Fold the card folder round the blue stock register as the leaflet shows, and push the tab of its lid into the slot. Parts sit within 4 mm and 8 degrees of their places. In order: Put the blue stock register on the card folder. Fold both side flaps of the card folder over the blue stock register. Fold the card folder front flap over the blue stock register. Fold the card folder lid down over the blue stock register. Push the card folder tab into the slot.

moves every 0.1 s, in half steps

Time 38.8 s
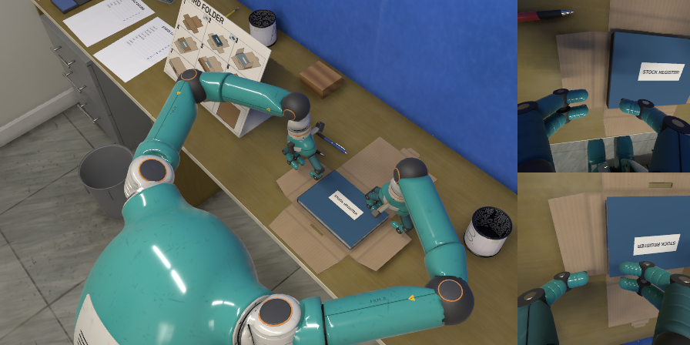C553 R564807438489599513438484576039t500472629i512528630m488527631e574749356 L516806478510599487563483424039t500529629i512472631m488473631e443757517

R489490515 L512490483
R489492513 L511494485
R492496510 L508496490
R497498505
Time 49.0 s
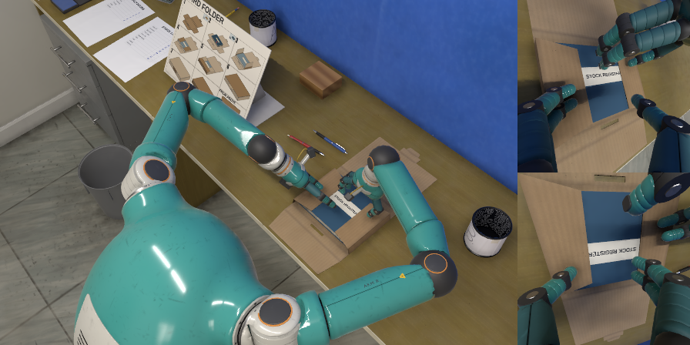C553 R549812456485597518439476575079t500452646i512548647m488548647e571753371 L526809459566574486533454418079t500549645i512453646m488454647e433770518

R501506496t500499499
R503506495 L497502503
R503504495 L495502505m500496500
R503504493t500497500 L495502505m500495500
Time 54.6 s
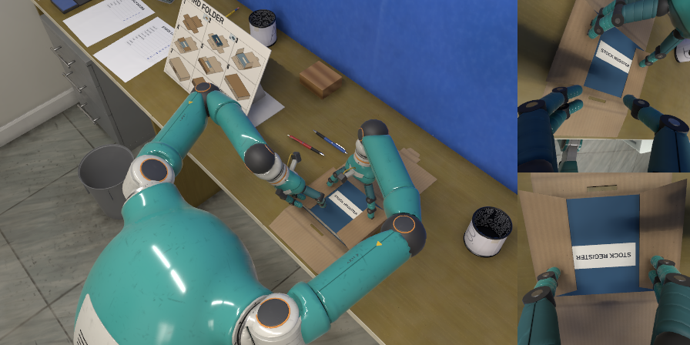C553 R546815461483598488437499578126t500427646i512574646m488574646e561753394 L517804450552585502576455453054t500535642i512464643m488464643e451768513

L495502487491470514500t500502493i500499493m500500493
Rm500500501 L495504487491470514500t500500495i500501494m500502494
Rt500501500 L495504487491470512500t500497494i500504493m500504493
L495504489491470512500t500494494i500504495m500504495
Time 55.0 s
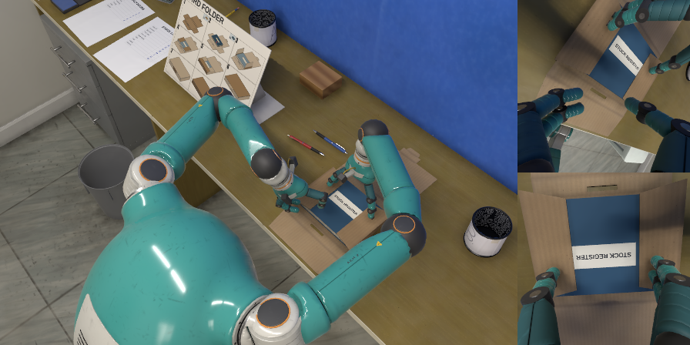C553 R546815461483598488437499578126t500426646i512574646m488574647e561753394 L515804447542590506588460476052t500536634i512466633m488467634e459768509

L495506487491470512500t500499498i500504497m500503497e531496483
L493506485491470514500t500500499m500502499e527482486
L493504487493470514500t500500499e524472488
Rt500502501 L491504486492470512500t500497499e521468491
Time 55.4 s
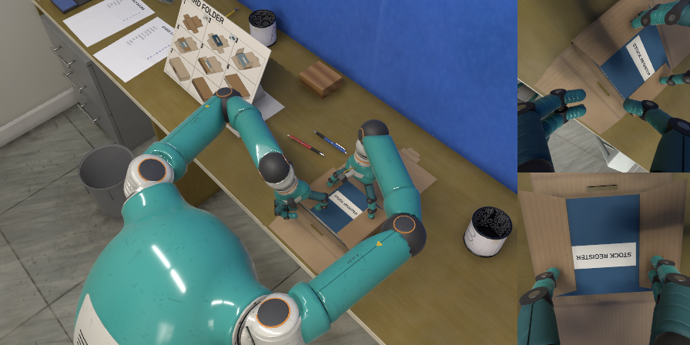C553 R546815461483598488437499578126t500426646i512574646m488574647e561753393 L514805444532594509595468499047t500534630i512470631m488470631e465765506

Rm500500499 L489508486491470512500t500499501i500503499m500503499e519472492
L489514486491470512500t500498500i500501500m500501500
L488518484492470512500t500499500i500502500m500502500
Rt500503502 L488524482492470512500t500499499i500499500m500499500
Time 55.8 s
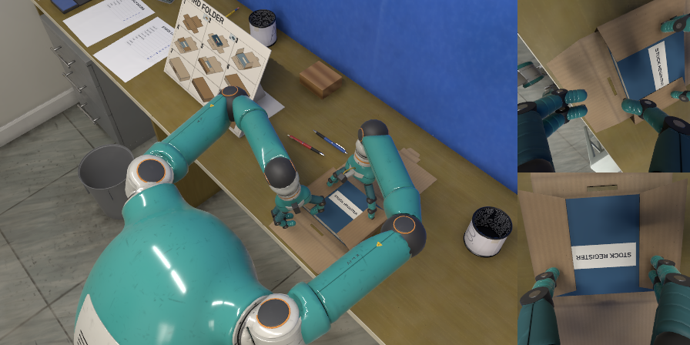C553 R546816461483598488437499578126t500426646i512574646m488574646e561754394 L511808441521597508595478523043t500531630i512471630m488471631e469763504

L486528485491468512500i500499500e510502491
L487530487492468512500e507490494
Rt500503501 L487532489492470512500
L487534487492472510500
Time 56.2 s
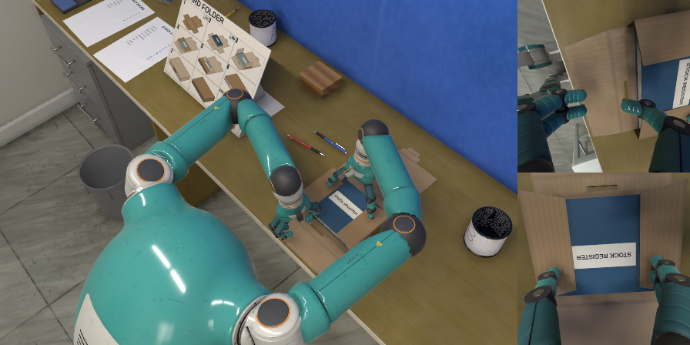C553 R546815461483598488437499578126t500427647i512574646m488574646e561753393 L508815438510599506588488546043t500531630i512471630m488470630e471764502

Rt500502500m500499501 L485534487492474510500
Rt500501500 L487526489494478508500
L492522492495482507500
L497516495497488505500
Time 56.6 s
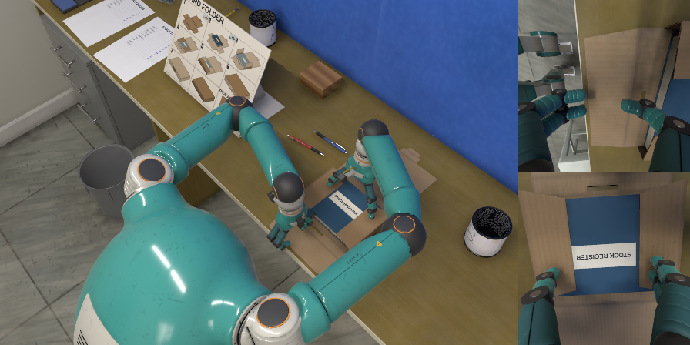C553 R546816461483598488437499578126t500426646i512574646m488574647e561753393 L505821435503600503579496561043t500531630i512471630m488470630e471769501

Rt500501500 L497510497498494502500
hold
hold
hold
Rt500502501 L502504500
